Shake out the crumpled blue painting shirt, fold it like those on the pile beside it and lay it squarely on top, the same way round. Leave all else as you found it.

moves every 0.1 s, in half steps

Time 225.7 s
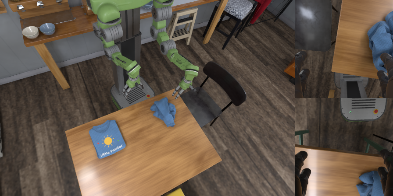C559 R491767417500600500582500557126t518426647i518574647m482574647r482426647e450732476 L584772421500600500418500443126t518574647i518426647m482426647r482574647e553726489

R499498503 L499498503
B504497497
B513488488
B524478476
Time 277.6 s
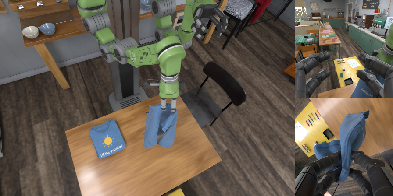C559 R531654325513596474509525597000t517495648i518509648m482508648r482493648e484641390 L566604379514522403401500485050t519533647i518467647m482467647r482533646e558667438

R498500504498474508500
R499500503497476507500e499490503 Le502502496
R498500501497480507500
R497500502497482507500
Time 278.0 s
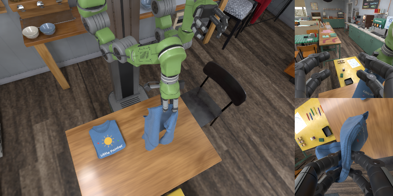C559 R531654325512596475491526596000t517495648i518509648m482508648r482493648e484640390 L566604379514522403401500485050t519533647i518467647m482467647r482533646e558667438

R498498504499482505500
R498498504500484504500
R497498502499490503500
hold
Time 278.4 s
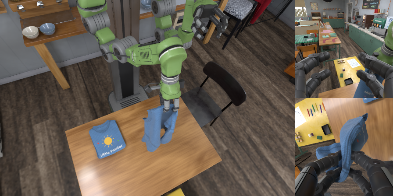C559 R531654325512596475481527594000t517495648i518509648m482507648r482493648e484639390 L566604379514522403401500485050t519533647i518467647m482467647r482533646e558667438

hold
hold
hold
R496498505
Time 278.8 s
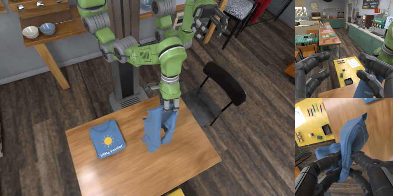C559 R531654325512596475481527594000t517495648i518509648m482507648r482493648e484639390 L566604379514522403401500485050t519533647i518467647m482467647r482533646e558667438

hold
hold
hold
hold
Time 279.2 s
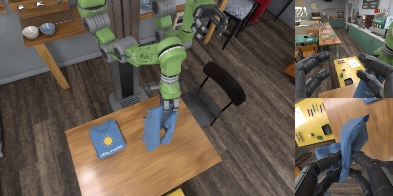C559 R531654325512596475481527594000t517495648i518509648m482507648r482493648e484639390 L566604379514522403401500485050t519533647i518467647m482467647r482533646e558667438

hold
hold
hold
hold
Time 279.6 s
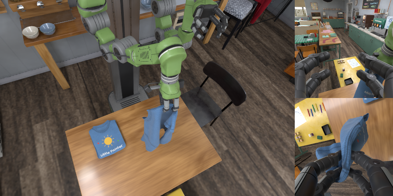C559 R531654325512596475481527595000t517495648i518509648m482507648r482493648e484639390 L566604379514522403401500485050t519533647i518467647m482467647r482533646e558667438

hold
hold
hold
hold
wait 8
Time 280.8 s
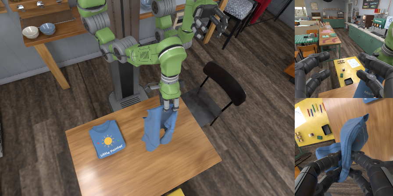C559 R531654325512596475481527595000t517495648i518509648m482507648r482493648e484639390 L566604379514522403401500485050t519533647i518467647m482467647r482533646e558667438

R498498504501506497500
R498498504502514496500
R497498502502518496500
R498498501501520495500
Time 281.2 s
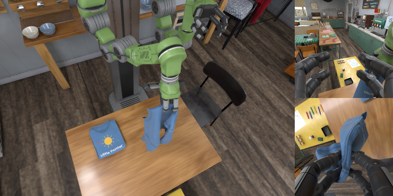C559 R531654325512596475490526596000t517495648i518509648m482507648r482493648e484639390 L566604379514522403401500485050t519533647i518467647m482467647r482533646e558667438

R499498503501522495500
R499498503503524493500
R498498504503526493500
R498498504503528493500
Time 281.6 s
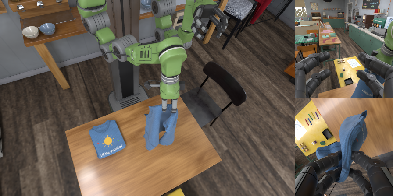C559 R531654325512596475509524597000t517495648i518509648m482507648r482493648e484638391 L566604379514522403401500485050t519533647i518467647m482467647r482533646e558667438

R499498503505530492500
R498498501505532492500
R498498501505532492500
R499498503504530491500e504502495
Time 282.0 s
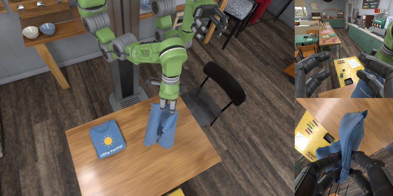C559 R531654325511596476532519593000t517495648i518509648m482507648r482493648e483636391 L566604379514522403401500485050t519533647i518467647m482467647r482533646e558667438

R499498503505530492500
R498498501505532492500e506502494
R499496503502532492500
R499500503503530493500
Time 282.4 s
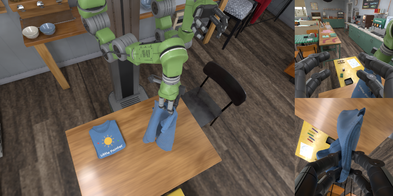C559 R532654325511596476554514583000t517495648i518509648m482508648r482493648e484636391 L566604379514522403401500485050t519533647i518467647m482467647r482533646e558667438

R499498503505530492500
R498498501505530492500e503500493
R497498502503528493500
R498498501503524493500
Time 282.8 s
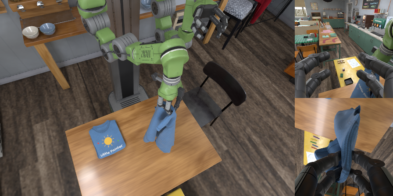C559 R532654325511597477571509570000t517495648i518509648m482508648r482493648e484636390 L566604379514522403401500485050t519533647i518467647m482467647r482533646e558667438

R499496503503522493500
R498498504501522495500e506504494
R498498504501520495500 Le497502507
R499500503502516496500
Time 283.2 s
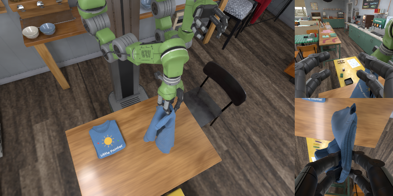C559 R532654325511597477582504557000t517495648i518509648m482507648r482493648e484636390 L566604379514522403401500485050t519533647i518467647m482467647r482533646e557667438

hold
hold
hold
hold
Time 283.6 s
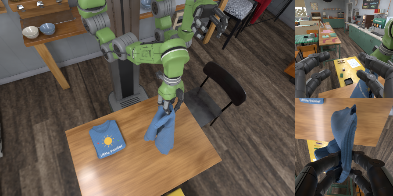C559 R532654325511597477584503555000t517495648i518509648m482507648r482493648e484635390 L566604379514522403401500485050t519533647i518467647m482467647r482533646e557667439

R497498502
hold
hold
hold
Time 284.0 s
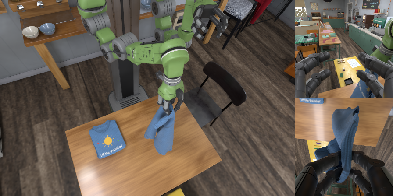C559 R532654325511597477584503555000t517495648i518509648m482507648r482493648e484635390 L566604379514522403401500485050t519533647i518467647m482467647r482533646e557667439

hold
R497498502500502500500
hold
hold
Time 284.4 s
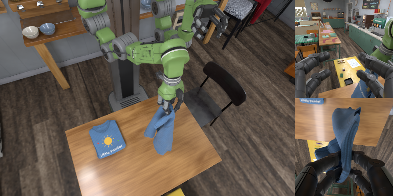C559 R532654325511597477584503554000t517495648i518509648m482507648r482493648e484635390 L566604379514522403401500485050t519533647i518467647m482467647r482533646e557667439

R498498504
hold
hold
hold
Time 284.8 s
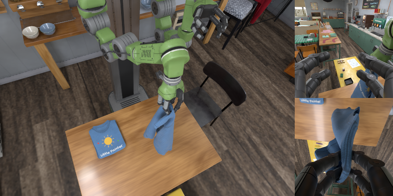C559 R532654325511597477584503554000t517495648i518509648m482507648r482493648e484635390 L566604379514522403401500485050t519533647i518467647m482467647r482533646e557667439

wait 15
L501498502
L505498501498496501500
L512496497497492502500
L519494496494490501500
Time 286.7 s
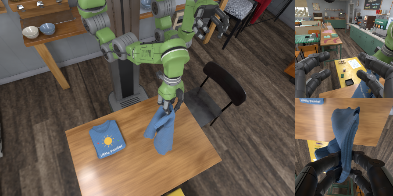C559 R532654325511597477584503554000t517495648i518509648m482507648r482493648e484635390 L568604378517521404402499483050t519533647i518467647m482467647r482533646e557667438

L526490496492488502500e501508497
L533488497490484503500e499510503
L537486496488482503500e498512504
L542484496484480505500e498514501
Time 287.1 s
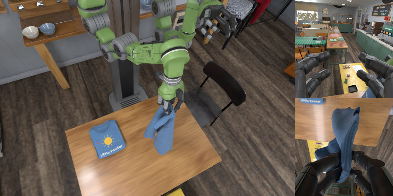C559 R532654325511597477584503554000t517495648i518509648m482507648r482493648e484635390 L575601377527515405404495472050t519533647i518467647m482467647r482533646e557668439

L546480496481478504500e500516500
L549478496479478503500e499518503
L551474500474478504500e498518504
L552470502472476503500e498520504
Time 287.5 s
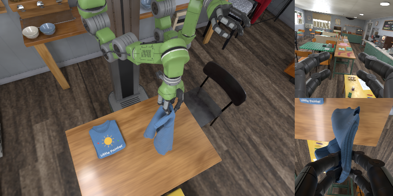C559 R532654325511597477584503554000t517495648i518509648m482507648r482493648e484635390 L587596376541502409410487459050t519533647i518467647m482467647r482533646e557671439

L550466505469476502500e497522502
Re502498496 L546462507463478501500e497524499
Re501496497 L541458510461482500500e498526501
L536456514459484497500
